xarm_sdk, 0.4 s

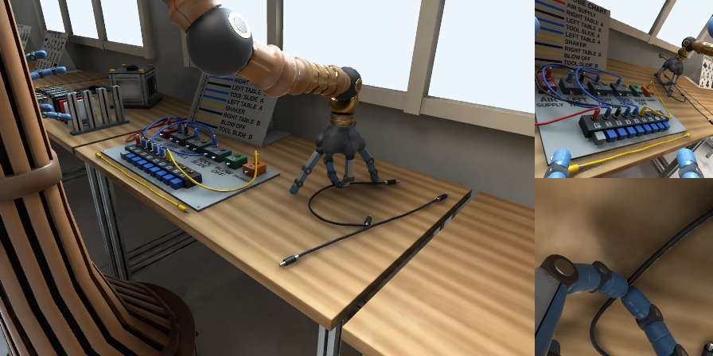R 578 -464 21, 1 0 -100, -45 -90 0, 0, tips 0 -8 165, 121 0 174, 1 9 166, -129 0 171. L 123 296 244, 84 -55 1, -19 -26 95, 195, tips 0 110 179, 110 0 179, 0 -109 179, -109 0 179. Camera -220 -1006 505, 63 64 -44, 72 -70 0
right.set_servo_cartesian([578.0, -463.9, 21.0, -180.0, -0.3, -26.5])
right.set_gripper_position(0)
right.move_thumb(0.0, -8.5, 165.2)
right.move_index(121.2, 0.1, 174.1)
right.move_middle(0.9, 9.1, 165.6)
right.move_ring(-128.9, -0.2, 171.0)
left.set_servo_cartesian([123.0, 295.7, 244.5, 89.1, -18.9, 57.1])
left.set_gripper_position(850)
left.move_thumb(0.0, 109.8, 178.6)
left.move_index(110.1, 0.0, 178.6)
left.move_middle(0.0, -109.4, 179.4)
left.move_ring(-109.3, 0.0, 179.3)

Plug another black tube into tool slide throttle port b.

right.set_servo_cartesian([569.4, -426.6, 21.1, -180.2, 0.3, -29.7])
right.move_thumb(0.0, -1.8, 160.7)
right.move_index(121.1, 0.1, 173.8)
right.move_middle(0.4, -0.2, 159.2)
right.move_ring(-128.6, -0.2, 171.2)
left.set_servo_cartesian([123.1, 295.7, 244.5, 89.1, -18.8, 57.1])
left.move_thumb(0.0, 110.3, 178.7)
left.move_index(110.2, 0.0, 178.5)
left.move_middle(0.0, -109.8, 179.2)
left.move_ring(-109.9, 0.0, 179.5)
